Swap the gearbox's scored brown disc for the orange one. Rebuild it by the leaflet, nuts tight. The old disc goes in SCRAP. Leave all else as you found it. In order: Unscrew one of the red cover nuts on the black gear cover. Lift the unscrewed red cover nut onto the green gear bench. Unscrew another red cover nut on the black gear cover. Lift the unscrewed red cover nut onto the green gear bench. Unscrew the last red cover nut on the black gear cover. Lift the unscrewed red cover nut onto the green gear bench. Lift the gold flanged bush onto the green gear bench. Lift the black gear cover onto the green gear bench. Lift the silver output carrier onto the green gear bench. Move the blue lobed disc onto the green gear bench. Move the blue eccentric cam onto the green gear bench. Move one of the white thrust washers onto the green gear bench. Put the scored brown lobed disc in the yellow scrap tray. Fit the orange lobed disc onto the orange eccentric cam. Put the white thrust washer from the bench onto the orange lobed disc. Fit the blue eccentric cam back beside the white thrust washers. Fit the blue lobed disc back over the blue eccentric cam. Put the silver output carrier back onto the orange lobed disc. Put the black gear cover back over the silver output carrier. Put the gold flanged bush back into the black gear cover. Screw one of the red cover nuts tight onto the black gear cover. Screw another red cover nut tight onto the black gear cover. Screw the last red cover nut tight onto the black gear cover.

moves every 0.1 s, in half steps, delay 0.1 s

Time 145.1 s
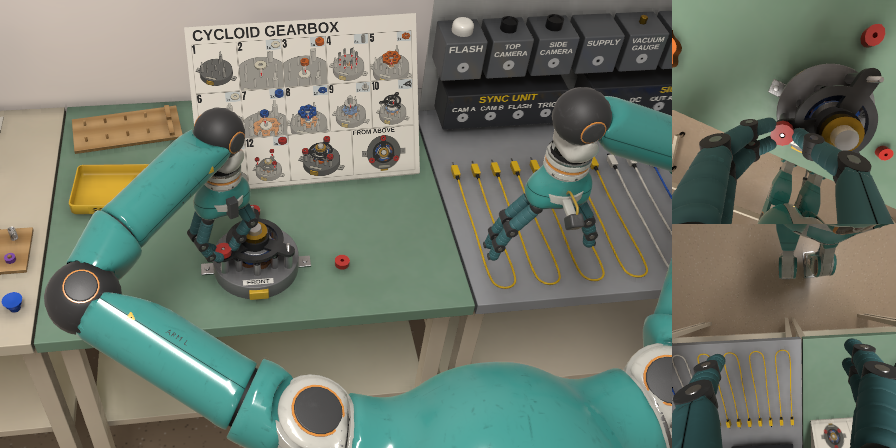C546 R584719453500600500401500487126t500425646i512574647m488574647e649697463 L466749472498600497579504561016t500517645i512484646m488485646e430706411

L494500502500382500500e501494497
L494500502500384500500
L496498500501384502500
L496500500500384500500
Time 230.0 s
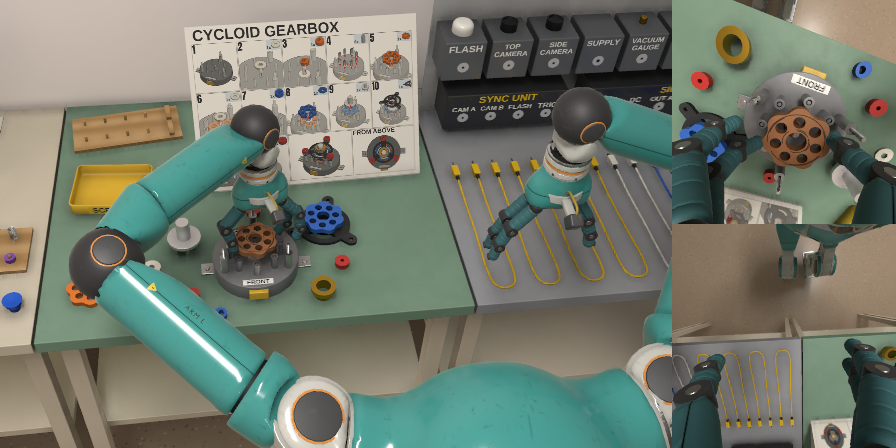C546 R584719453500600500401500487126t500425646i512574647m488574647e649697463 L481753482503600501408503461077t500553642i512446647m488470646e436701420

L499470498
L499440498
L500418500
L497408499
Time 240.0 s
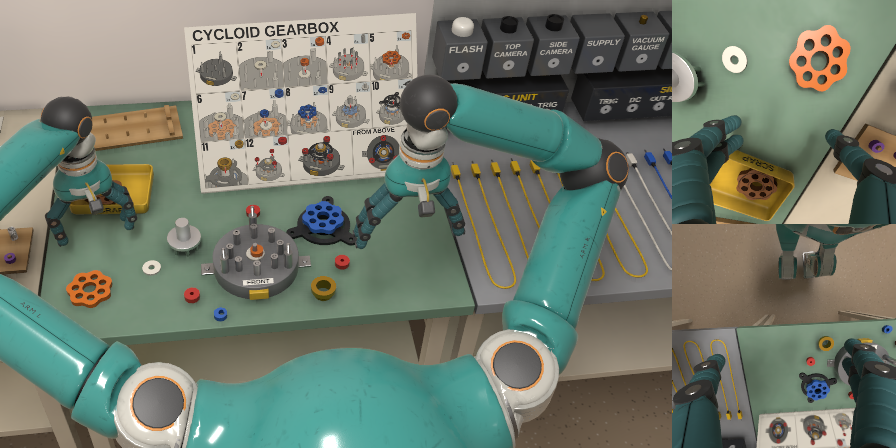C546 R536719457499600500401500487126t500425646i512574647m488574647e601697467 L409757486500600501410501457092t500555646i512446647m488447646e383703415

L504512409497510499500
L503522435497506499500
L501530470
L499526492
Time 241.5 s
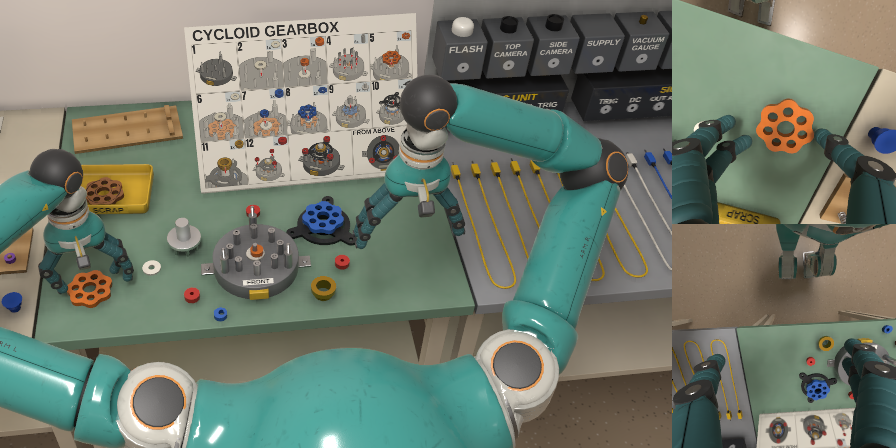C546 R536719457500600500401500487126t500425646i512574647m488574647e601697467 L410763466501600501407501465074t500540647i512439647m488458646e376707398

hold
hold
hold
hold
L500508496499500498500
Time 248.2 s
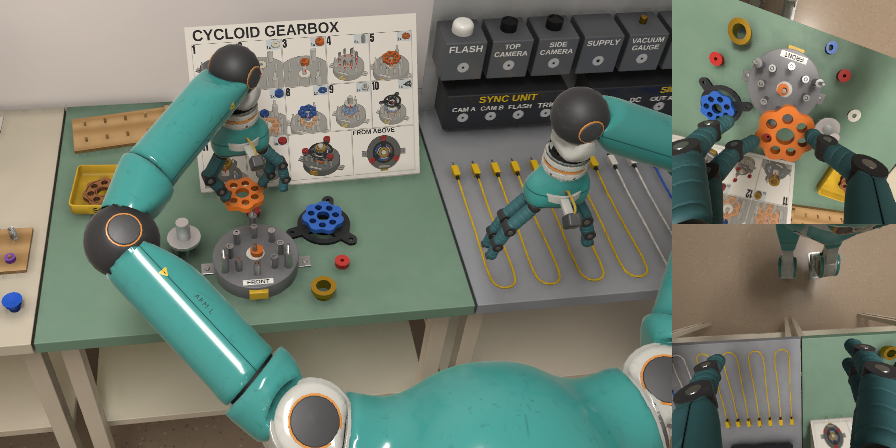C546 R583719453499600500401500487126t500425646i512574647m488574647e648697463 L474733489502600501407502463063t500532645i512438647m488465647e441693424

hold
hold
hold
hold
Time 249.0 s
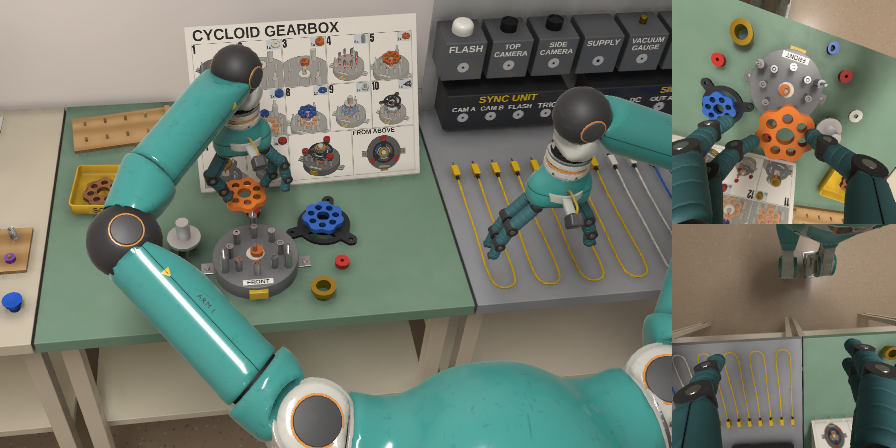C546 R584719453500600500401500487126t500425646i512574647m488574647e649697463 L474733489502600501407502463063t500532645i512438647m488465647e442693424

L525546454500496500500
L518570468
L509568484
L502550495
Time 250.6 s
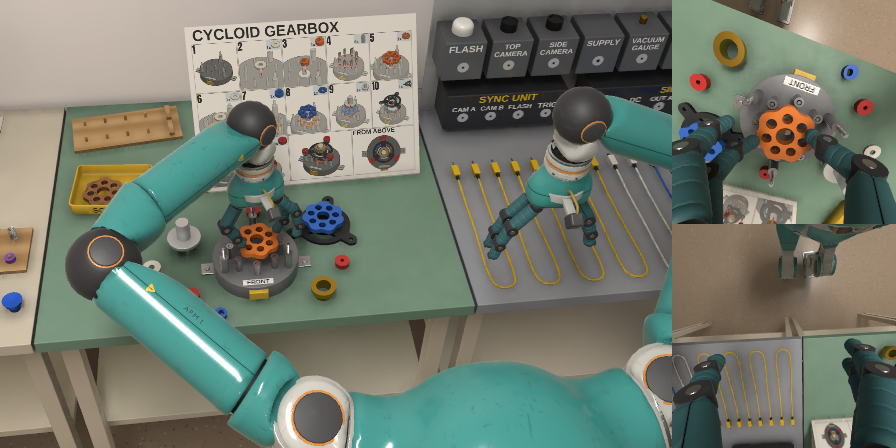C546 R584719453500600500401500487126t500425646i512574647m488574647e649697463 L479750480502600500408502460063t500531645i512438647m488465647e436699418

L502506499
L500506500
L500508500
L500506500
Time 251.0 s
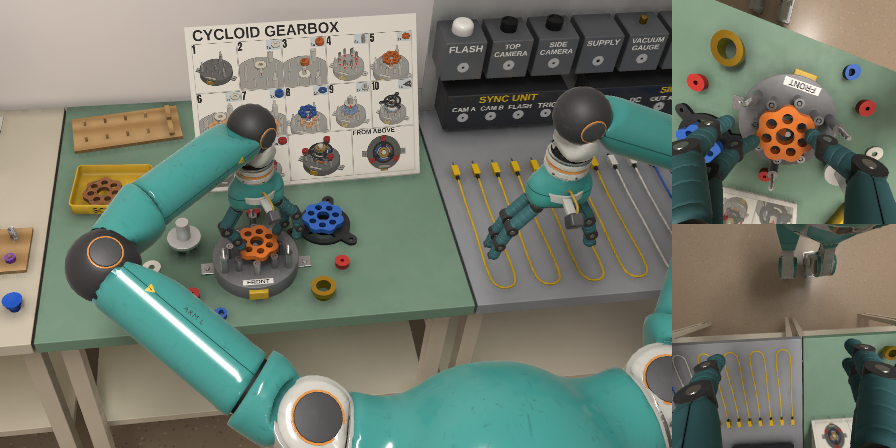C546 R584719453500600500401500487126t500425646i512574647m488574647e649697463 L479752480502600500408502460063t500531645i512438647m488465647e435699418

L500504500
hold
hold
hold
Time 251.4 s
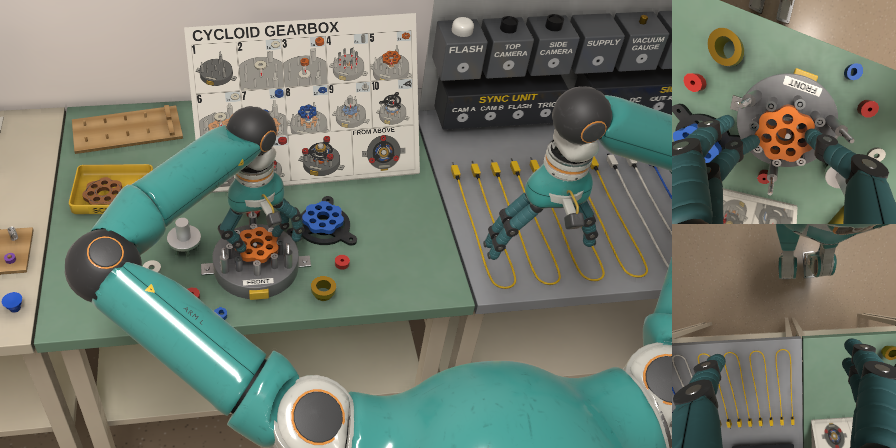C546 R584719453500600500401500487126t500425646i512574647m488574647e649697463 L479753480502600500408502460063t500531645i512438647m488465647e435700418

L500502500
L500504500
L499506498
L499506498
L500506500
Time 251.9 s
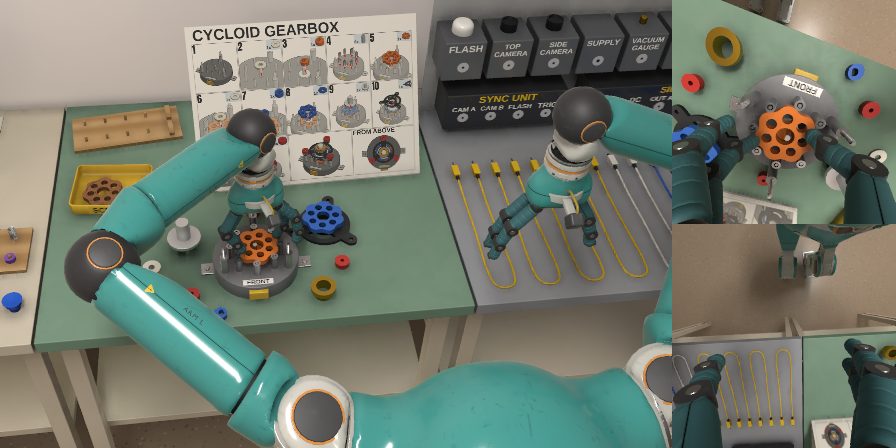C546 R584719453500600500401500487126t500425646i512574647m488574647e649697463 L479754480502600500408502460063t500531645i512438647m488465647e435700418

L500506500
L500506500
L500506500
hold
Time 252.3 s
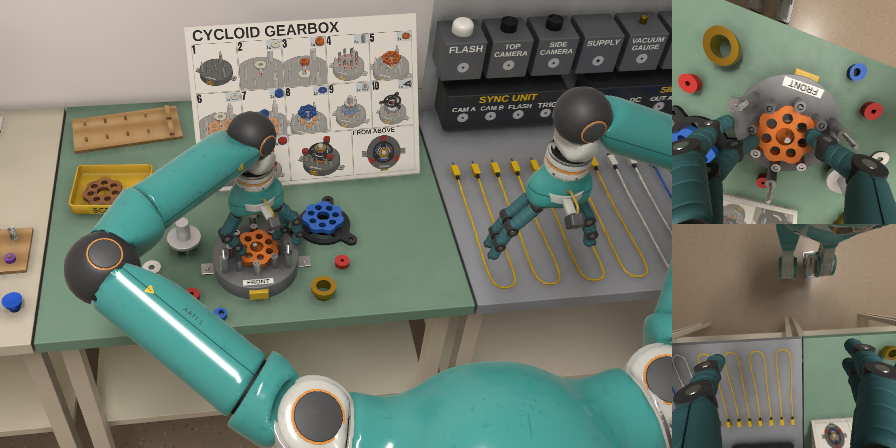C546 R584719453500600500401500487126t500425646i512574647m488574647e649697463 L479755480502600500408502460063t500532645i512438647m488465647e435700418

L500502500
L500500500
hold
L500500500499500498500
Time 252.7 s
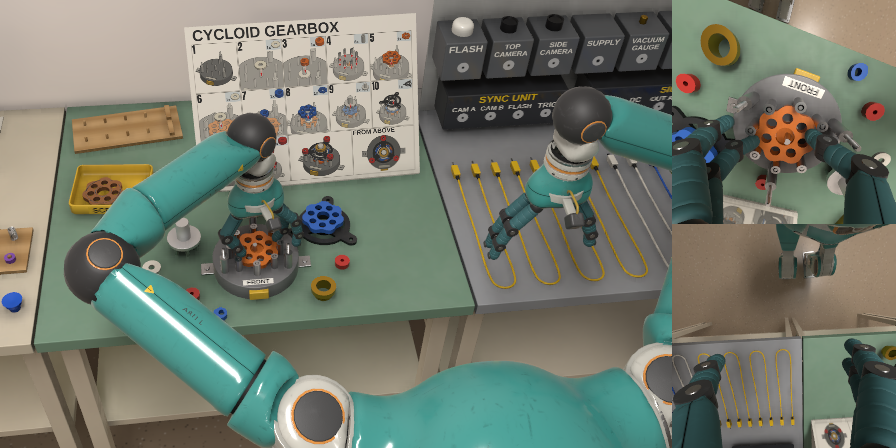C546 R584719453500600500401500487126t500425646i512574647m488574647e649697463 L479756480502600500408502460063t500532645i512438647m488465647e435701418

L499500503493500494500
L497502503486502490500e509496512
L497506503488500492500
L499506503497500497500
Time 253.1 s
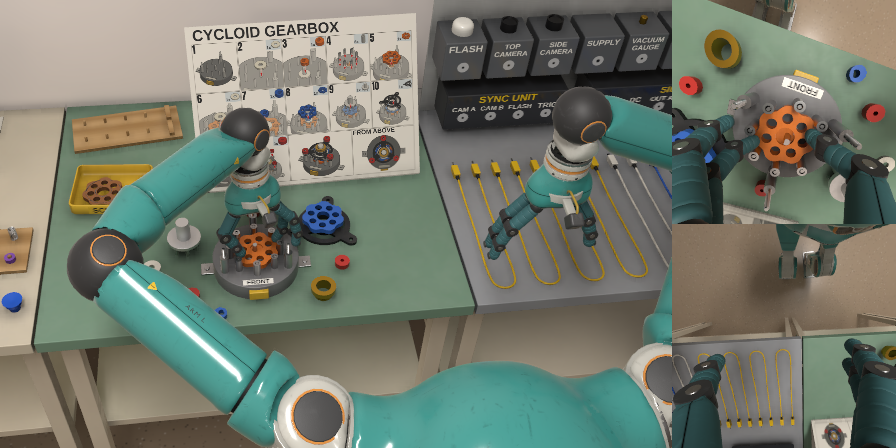C546 R584719453500600500401500487126t500425646i512574647m488574647e649697463 L479756480507600494408504461063t500532645i512438647m488465647e436701420

hold
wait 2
Lt500507500m500494500
Lt500511500m500489500
Lt500515499m500485499
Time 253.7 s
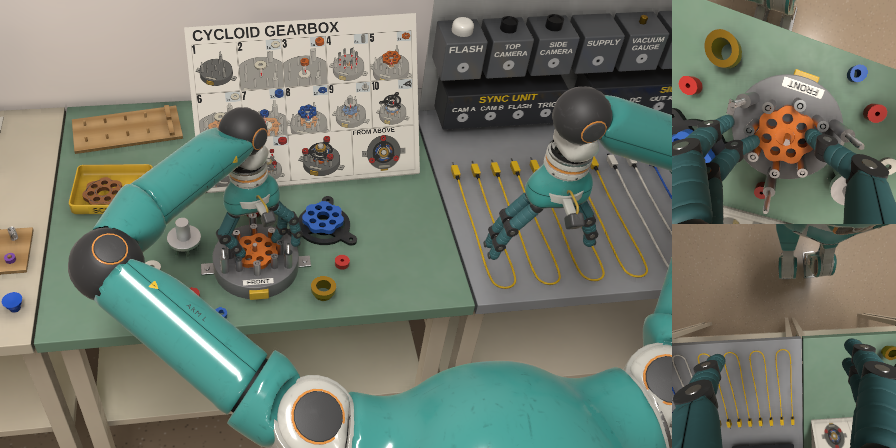C546 R584719453500600500401500487126t500425646i512574647m488574647e649697463 L479757480507600493408504461063t500532645i512438647m488465647e436701420

Lt500513499m500486499
Lt500503500m500499500
Lt500495501m500506501
Lt500492501m500508500
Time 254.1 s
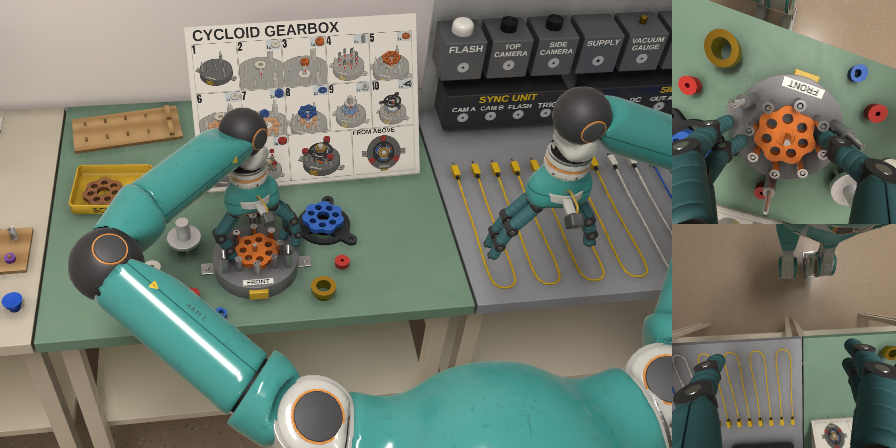C546 R584719453500600500401500487126t500425646i512574647m488574647e649697463 L479757480507600493408504461084t500546644i512438647m488451647e436701420

Lt500493501
hold
hold
Lt500496499
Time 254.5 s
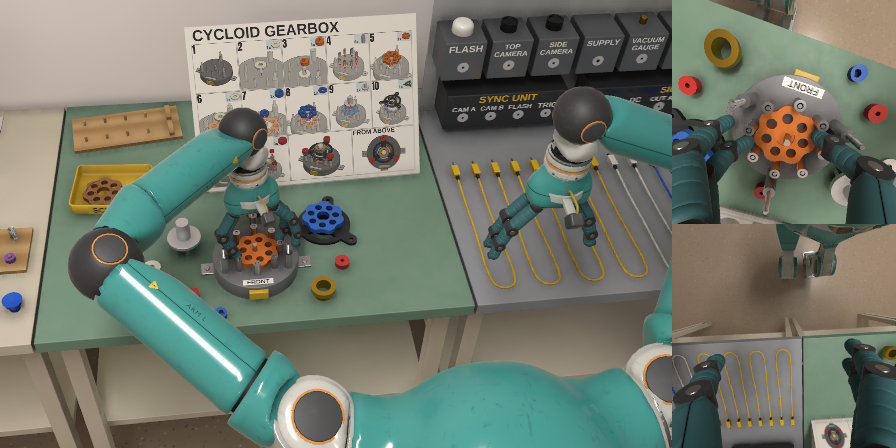C546 R584719453500600500401500487126t500425646i512574647m488574647e649697463 L479757480507600493408504461072t500538645i512438647m488459647e436701420

Lt500494498
Lt500493497
Lt500497499
L500498500t500502501
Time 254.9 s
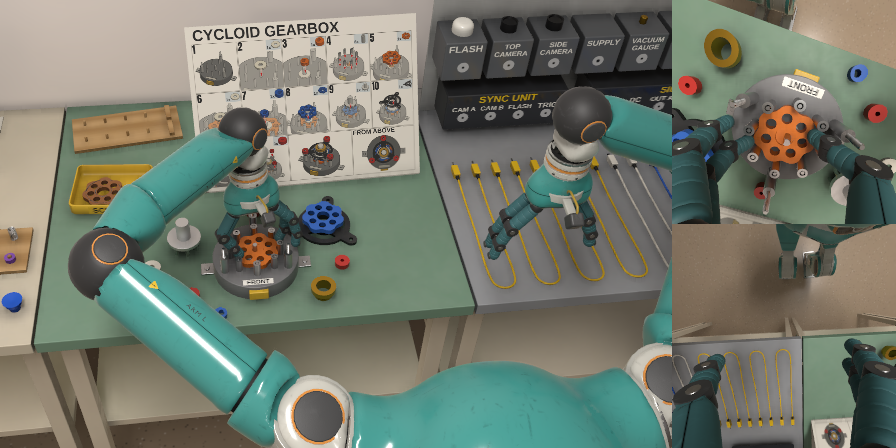C546 R584719453500600500401500487126t500425646i512574647m488574647e649697463 L479757480507600493408504461067t500533644i512438647m488459647e436701420

L500496500t500505502
L500494500
L500490500t500503501
L500484500
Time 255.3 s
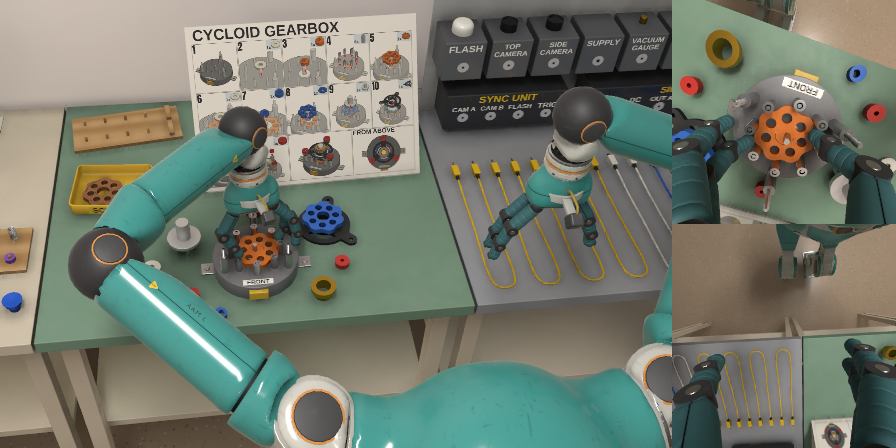C546 R584719453500600500401500487126t500425646i512574647m488574647e649697463 L479756480507600493408504461070t500536645i512438647m488459647e436700420

L502478499
L501486497
L500496500
hold
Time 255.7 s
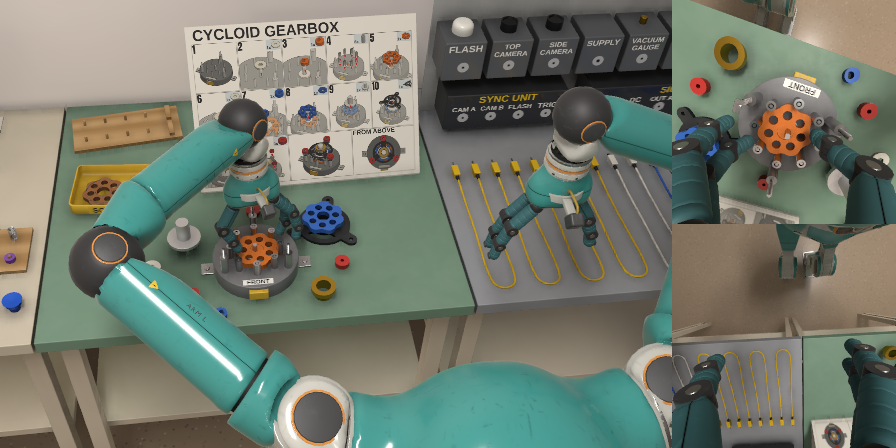C546 R584719453500600500401500487126t500425646i512574647m488574647e649697463 L479752480507600493408504461071t500537645i512438647m488459647e436700420

L500500500
L500494500t500496500i500503500m500504500
L498468501t500488500i500511500m500512500
L491442499500502500500
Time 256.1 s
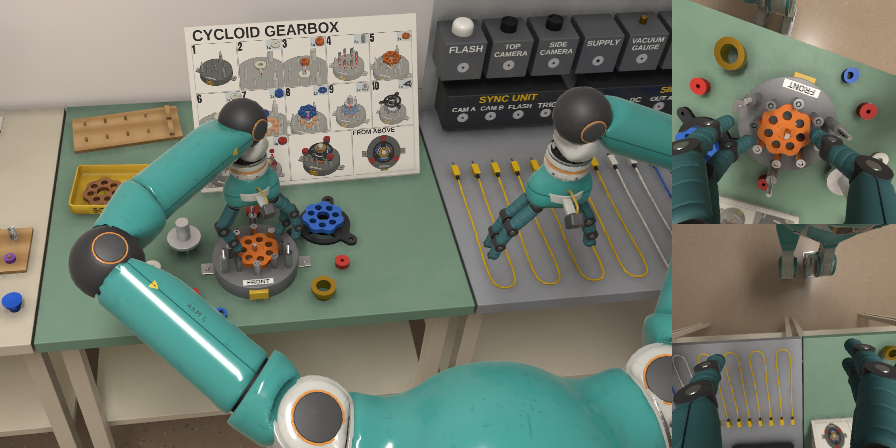C546 R584719453500600500401500487126t500425646i512574647m488574647e649697463 L479752480507600493408504461070t500537645i512438647m488460647e436699420

L456448497501514502500t500495500i500511500m500512500
L416468498501530502500t500496500i500511500m500506500
L393486496503550503500t500498500i500511500m500506500
L387498496506566504500i500511500
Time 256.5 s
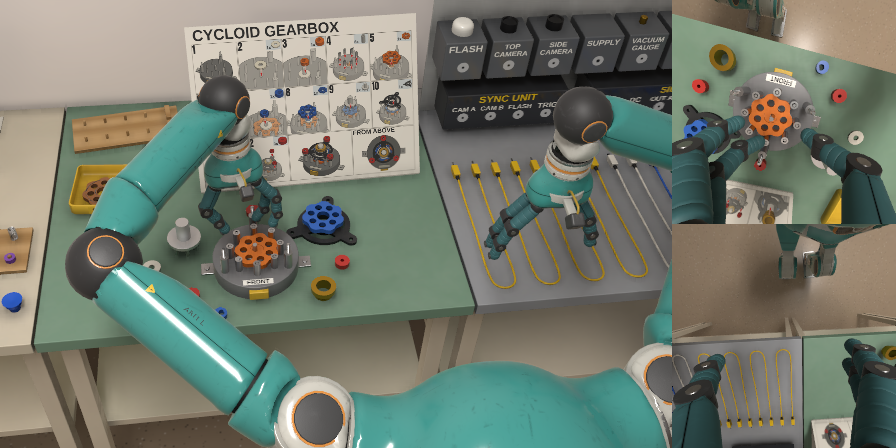C546 R584719453500600500401500487126t500425646i512574647m488574647e649697463 L469742480506600493404504472048t500527646i512451647m488472647e435698417

L387502496506574504500i500512500e479514467
L392506496508576503500i500512500e481512467
L404528496508568503500i500512500e481516467
L423554495505554502500e482520470
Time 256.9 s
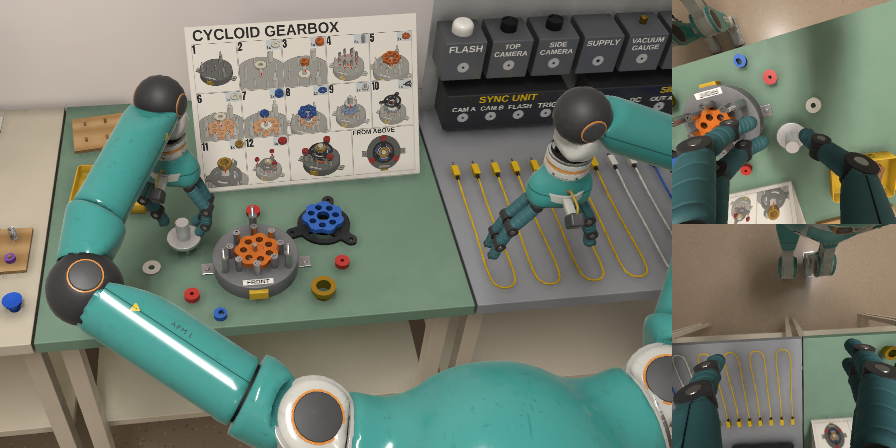C546 R584719453500600500401500487126t500425646i512574647m488574647e649697463 L444742479502600497403502524038t500525646i512465647m488476647e430702410

L454574498503532501500t500493498i500503499m500506498
L483584500503514501500t500500499i500504500m500500499
L498572501t500501500i500504500
L500552500i500504500m500497501
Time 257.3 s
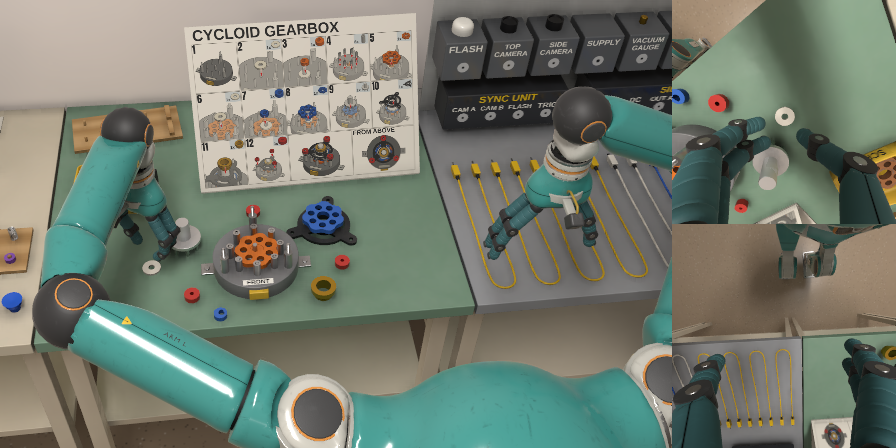C546 R584719453500600500401500487126t500425646i512574647m488574647e649697463 L433757479500600499413501549029t500521644i512472647m488479646e427706405

L500528500
hold
hold
hold
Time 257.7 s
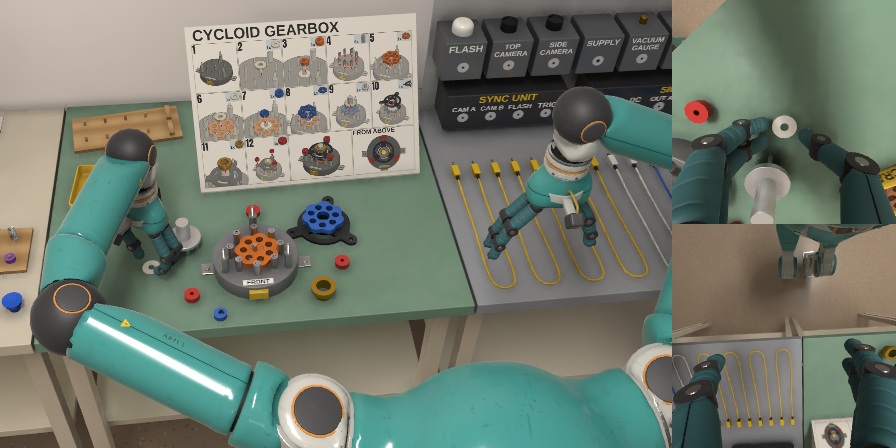C546 R584719453500600500401500487126t500425646i512574647m488574647e649697463 L433764479500600500413500550032t500525645i512476647m488476647e426708404

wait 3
L500510500
L500518500
L500516500
L500510500
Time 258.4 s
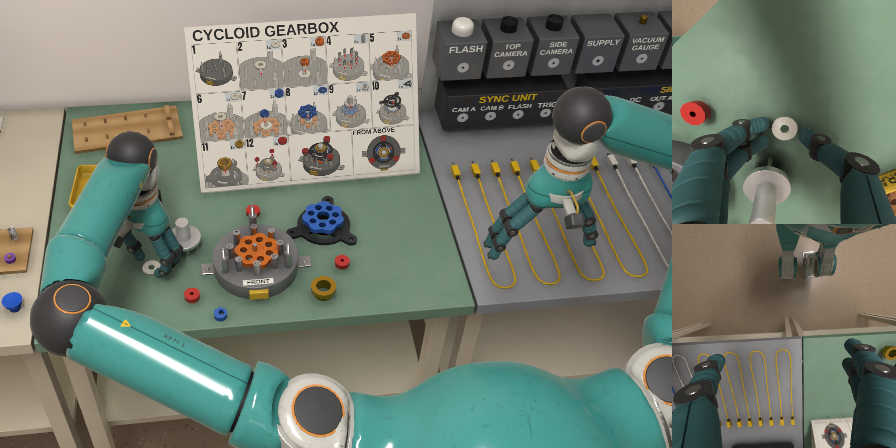C546 R584719453500600500401500487126t500425646i512574647m488574647e649697463 L433766479500600500413500550032t500525645i512476647m488476647e426708404

hold
hold
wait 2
L500502500t500492500i500508500m500509500
L500504500t500489500i500512500m500512500
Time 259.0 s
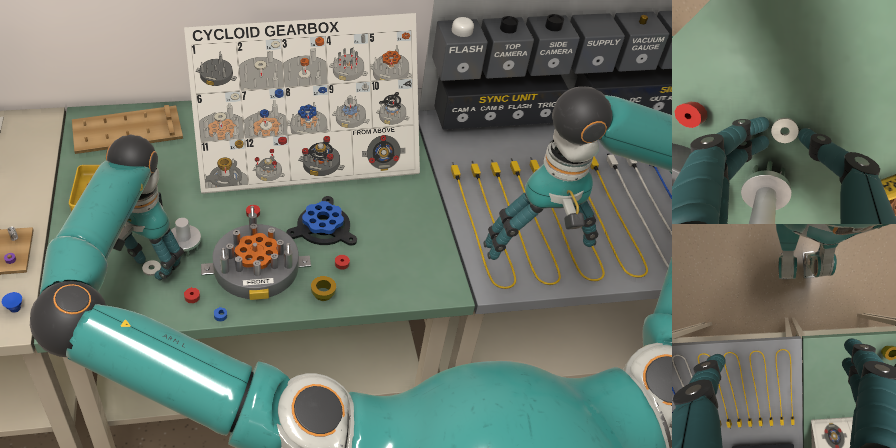C546 R584719453500600500401500487126t500425646i512574647m488574647e649697463 L433767479500600500413500550032t500525645i512476647m488476647e426709404

Lt500489500i500512500m500512500
Lt500495498i500505498m500505498
Lt500497498m500502498
Lt500493498i500506498m500505498
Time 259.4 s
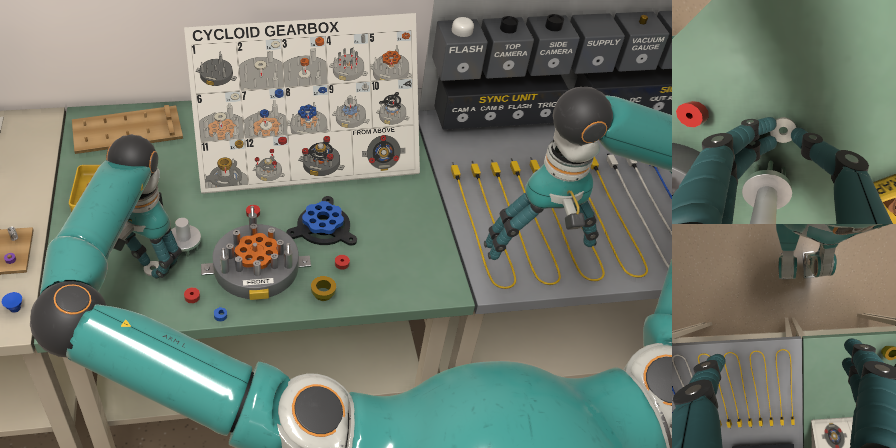C546 R584719453500600500401500487126t500425646i512574647m488574647e649697463 L433767479500600500413500550014t500516645i512484646m488485646e426709404

Lt500494499i500506499m500505499
Lt500494499m500506499
Lt500494498i500507498
Lt500493498i500508498m500507498
Lt500492497i500508497
Lt500491496i500509497m500508497
L498502501
L498486501t500489496i500510497m500509497
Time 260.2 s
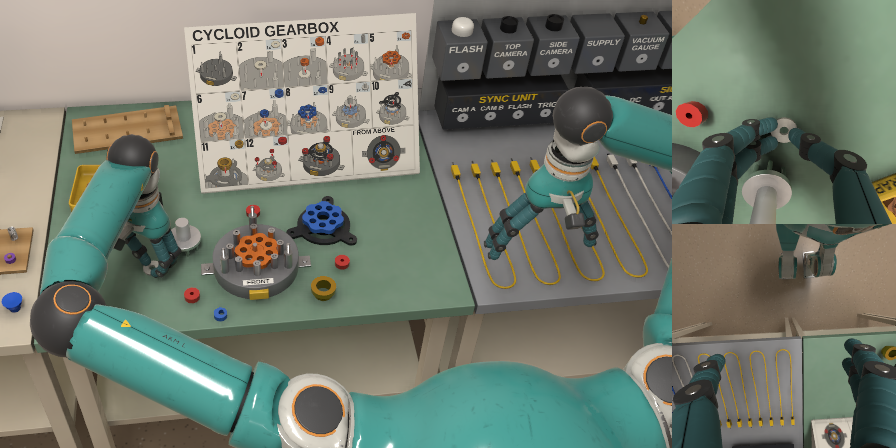C546 R584719453500600500401500487126t500425646i512574647m488574647e649697463 L433767479500600500413500550011t500514645i512485647m488486646e426709404

L500462500t500489495i500511496m500510496
L502438499500502500500
L504424500500504500500t500487494i500512496m500511496
L513424501498512501500t500486493i500512495
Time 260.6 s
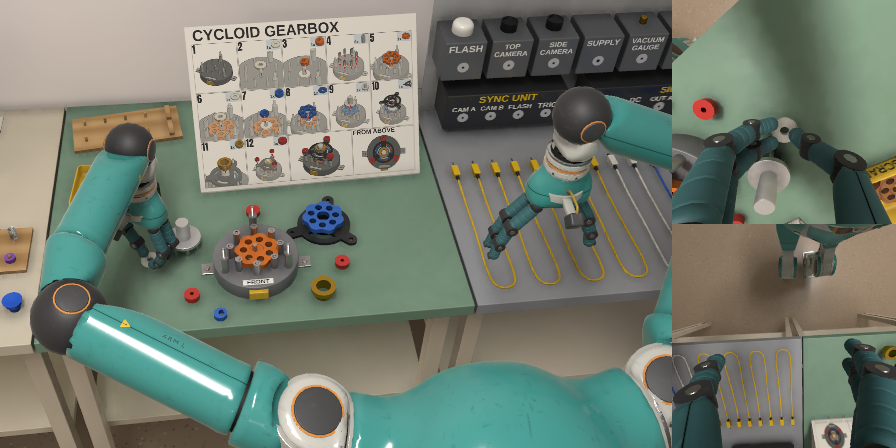C546 R584719453500600500401500487126t500425646i512574647m488574647e649697463 L433759479500600500413500550011t500514645i512485647m488486646e427707405

L529428502498524501500t500485493i500513495m500512495e512478515
L551442504500538500500e514474514
L570460505500550500500t500483492i500514494m500513494
L584478506500556500500
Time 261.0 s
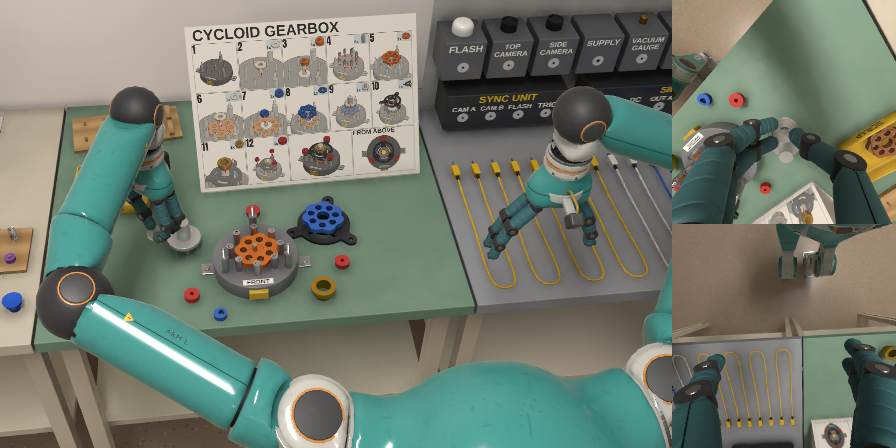C546 R584719453500600500401500487126t500425646i512574647m488574647e649697463 L440744479500600500424500565011t500514645i512486647m488486646e429703407

L588490505500560500500t500482491i500515493m500515493
L588498505500560500500
L588500507500554500500t500480490i500517493m500516493
L590502506500546500500
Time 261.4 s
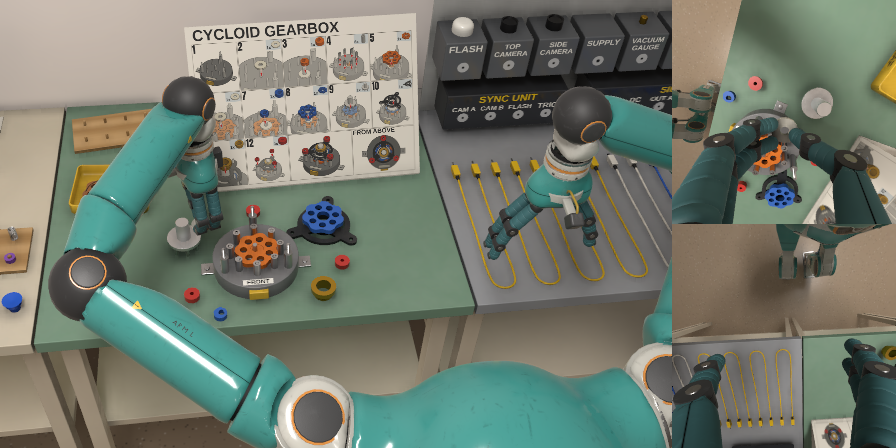C546 R584719453500600500401500487126t500425646i512574647m488574647e649697463 L459741481499600500459500591011t500514645i512486647m488486646e432701413

L583510505499536498500t500479489i500518492m500517492
L559530503499522498500
L533546502500510500500t500477488i500519491m500518492e504504511
L513546501e499506503
